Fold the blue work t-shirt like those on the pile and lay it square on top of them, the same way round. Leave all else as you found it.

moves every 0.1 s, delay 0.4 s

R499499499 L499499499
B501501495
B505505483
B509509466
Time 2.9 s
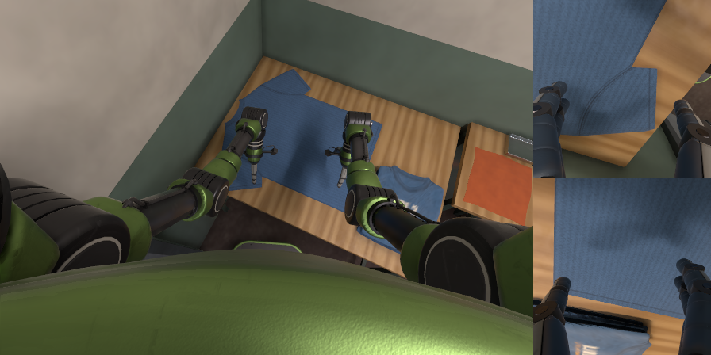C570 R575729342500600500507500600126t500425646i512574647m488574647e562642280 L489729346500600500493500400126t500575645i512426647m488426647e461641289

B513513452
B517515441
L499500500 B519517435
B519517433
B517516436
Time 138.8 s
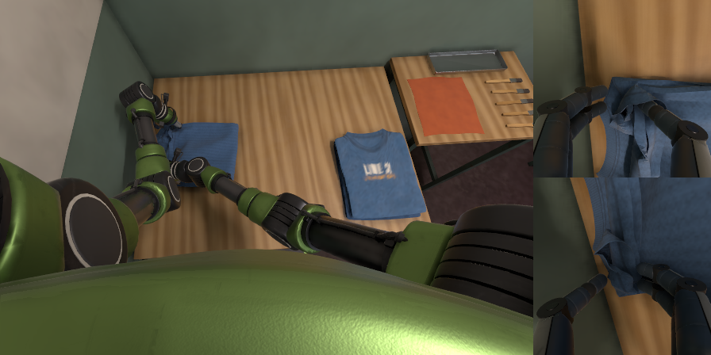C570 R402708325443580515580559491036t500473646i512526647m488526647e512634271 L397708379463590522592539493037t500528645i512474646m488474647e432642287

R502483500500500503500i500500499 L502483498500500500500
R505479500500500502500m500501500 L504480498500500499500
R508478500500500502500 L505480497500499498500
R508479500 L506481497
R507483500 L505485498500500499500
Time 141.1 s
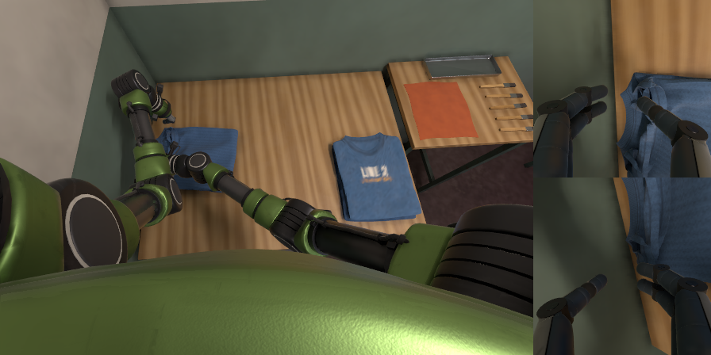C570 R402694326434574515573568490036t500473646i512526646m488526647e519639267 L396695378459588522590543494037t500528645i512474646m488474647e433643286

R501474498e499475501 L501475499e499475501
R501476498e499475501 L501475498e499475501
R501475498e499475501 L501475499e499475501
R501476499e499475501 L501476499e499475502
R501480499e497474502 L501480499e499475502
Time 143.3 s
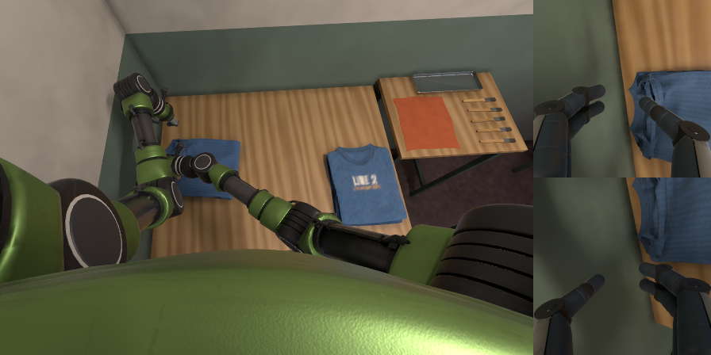C570 R408698325437576514576564490042t500470646i512529646m488529647e523642265 L400697377464589527589542481042t500530645i512471647m488471647e434644284

R519504498500499496500 L514500496501513498500
R520505497500499496500 L514501496500513499500
R520505497499499496500 L514501496500514499500
R521506498499499496500 L515502497500515498500
R521506498499499495500 L515502497500515498500
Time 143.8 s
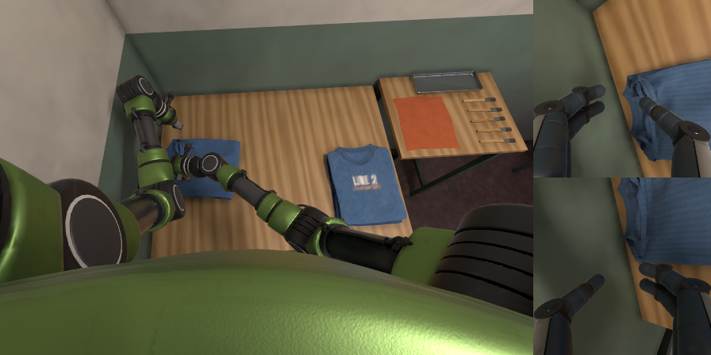C570 R416700325442580513580559492042t500470646i512529646m488529647e528644263 L406698377472590534585540464042t500530645i512471647m488471647e435644282

R521507497500498495500 L516502497500515498500
R522507497500498495500 L516502498500516499500
R522508497500499495500 L517502498500516499500
R521508497500499495500 L517502497500517501500
R521508496499500495500 L517502497500517504500
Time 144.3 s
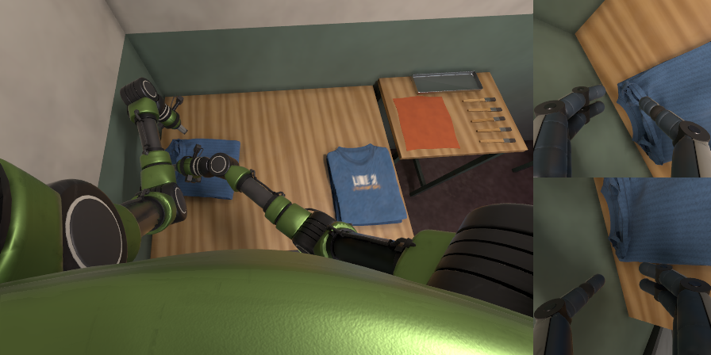C570 R425703324447584511584554493042t500470646i512529646m488529647e533646261 L413699376483590539575538446042t500530645i512471647m488471647e436645281

R522507497499500495500 L518502496500517506500
R523508496499500495500 L518502497500517507500
R523510496499500495500 L518503497500518507500
R523510496499500495500 L518504497500518507500
R523511497499500495500 L518505496500518507500
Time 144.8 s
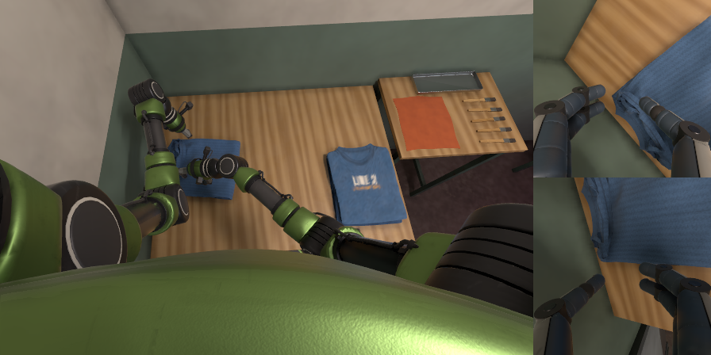C570 R435707323454588509588547493042t500470646i512529646m488529647e538648258 L420700375491590542557540428042t500530645i512471647m488471647e438645280

R522511498499500495500 L518505497500518507500
R520511498499500495500 L519505498501518507500
R519511498499500494500 L518505498501518507500
R517510499499500494500 L518505498500519507500
R515510499499500494500 L518506499500519508500
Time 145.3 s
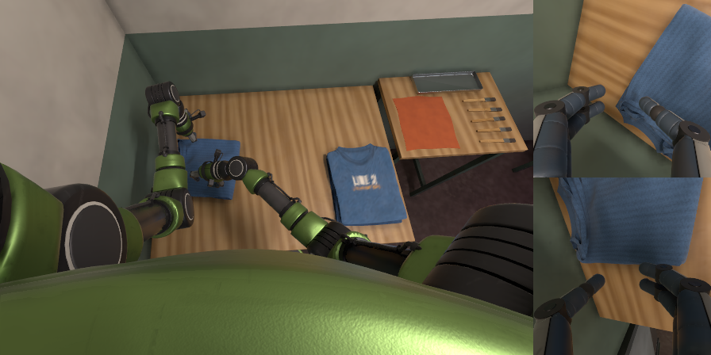C570 R445712322461592508591540492042t500470646i512529646m488529647e542649255 L428703374494589545529545415042t500530645i512471647m488471647e441646279

R513510499499500495500 L519506500499519508500
R511510499 L520507500498519508500
R510509500499500498500 L520507500496519507500
R509509500499500498500 L520508500496520507500
R509509501499500498500 L520509500496520507500
